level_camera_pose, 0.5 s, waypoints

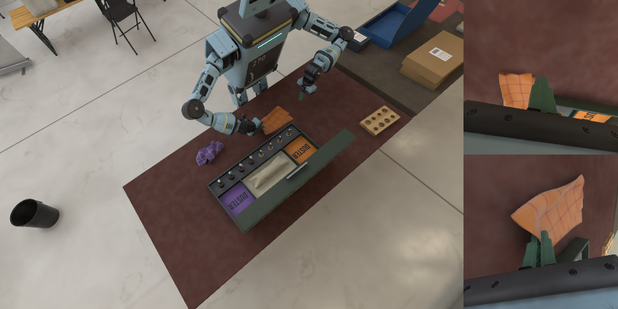R 91 1200 795, 57 71 42, 56 -71 43, 3. L 343 1120 944, -14 98 -11, 61 0 -79, 0. Base. Camera 2036, -8 89 45, 100 9 0
R523800449557571542556429543003 L586780486486598489561500421000 B500500500

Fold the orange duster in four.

R523800449557571542556429542000 L581784485486598489561500421000
